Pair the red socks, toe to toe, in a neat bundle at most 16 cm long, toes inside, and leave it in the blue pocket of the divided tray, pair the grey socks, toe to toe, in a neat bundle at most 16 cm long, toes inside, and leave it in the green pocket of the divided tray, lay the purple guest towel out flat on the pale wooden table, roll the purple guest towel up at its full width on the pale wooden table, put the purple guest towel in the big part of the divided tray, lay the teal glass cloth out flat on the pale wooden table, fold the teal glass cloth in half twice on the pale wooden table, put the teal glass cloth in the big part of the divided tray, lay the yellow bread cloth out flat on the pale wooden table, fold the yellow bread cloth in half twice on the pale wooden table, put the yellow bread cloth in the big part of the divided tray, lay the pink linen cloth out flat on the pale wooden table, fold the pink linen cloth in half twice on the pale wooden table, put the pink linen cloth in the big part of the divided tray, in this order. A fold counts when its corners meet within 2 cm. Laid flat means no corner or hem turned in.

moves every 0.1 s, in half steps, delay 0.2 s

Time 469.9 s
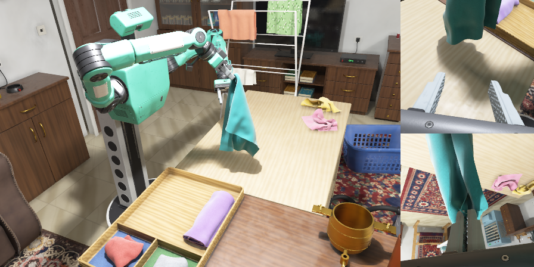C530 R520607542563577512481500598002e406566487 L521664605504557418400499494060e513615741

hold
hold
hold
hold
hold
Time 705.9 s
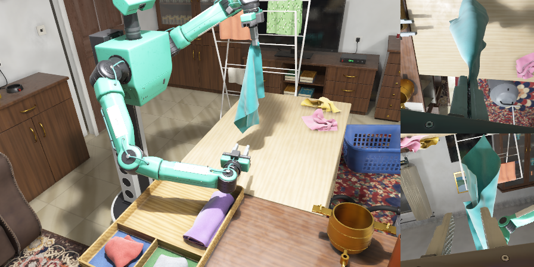C530 R527676524539494592408500539036e417666498 L549586576513599490562500578002e533558671

L503498503498530500500
L502498502498528500500
L503498503500528500500
L503498503500528500500
L505498503500528500500
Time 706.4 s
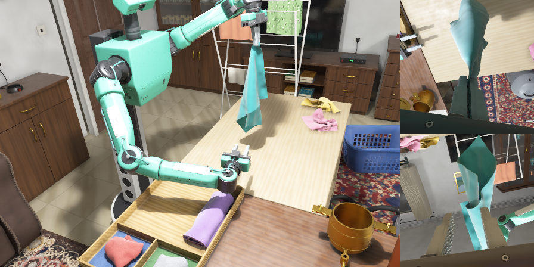C530 R527676524539494592408500539036e417666498 L550586575510599486580501560002e535561672

L505496503500528500500
L503496503500530500500
L501498504500528500500
L501500504500522500500
L501500504500516500500
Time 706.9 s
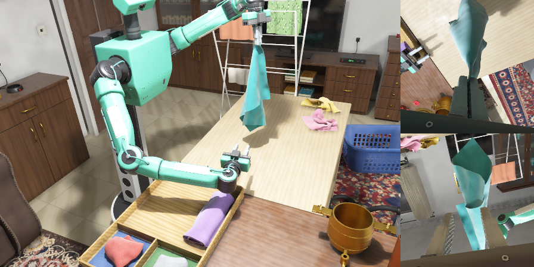C530 R527676524539494592408500539036e417666498 L551586576506599484593500537002e536563672

L500498502500510498500
hold
hold
hold
hold
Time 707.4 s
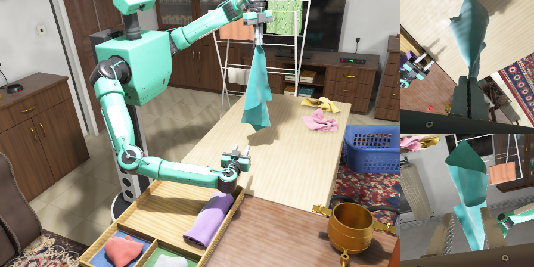C530 R527676524539494592408500539036e417666498 L552586576505599484596500528002e536564672

hold
hold
hold
hold
hold
